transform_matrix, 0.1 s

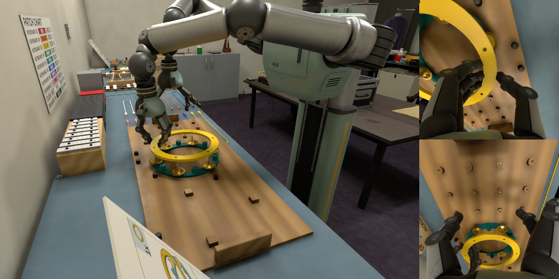R 506 -193 937, 0 0 -100, -100 9 0, 100, tips 0 -60 145, 23 100 131, 0 58 147, -23 103 129. L 614 -40 894, -7 4 -100, 83 -56 -8, 19, tips 0 21 145, 23 -19 146, 0 -15 146, -23 -20 147. Base. Camera 769 685 1239, -39 -81 -43, -90 44 0
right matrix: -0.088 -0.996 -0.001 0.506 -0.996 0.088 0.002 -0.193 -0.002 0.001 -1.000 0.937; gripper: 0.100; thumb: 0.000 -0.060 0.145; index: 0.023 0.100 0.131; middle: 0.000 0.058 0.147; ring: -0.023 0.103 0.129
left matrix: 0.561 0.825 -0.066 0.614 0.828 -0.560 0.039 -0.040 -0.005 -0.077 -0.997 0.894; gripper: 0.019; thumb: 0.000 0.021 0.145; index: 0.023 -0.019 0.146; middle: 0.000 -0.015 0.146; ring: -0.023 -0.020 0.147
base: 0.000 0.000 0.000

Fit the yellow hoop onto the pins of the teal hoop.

right matrix: -0.088 -0.996 -0.001 0.506 -0.996 0.088 0.001 -0.193 0.000 0.001 -1.000 0.937; gripper: 0.101; index: 0.023 0.103 0.128
left matrix: 0.561 0.825 -0.069 0.613 0.828 -0.559 0.041 -0.038 -0.005 -0.080 -0.997 0.895; gripper: 0.003; thumb: 0.000 0.002 0.138; index: 0.023 -0.005 0.141; middle: 0.000 -0.005 0.142; ring: -0.023 -0.007 0.142
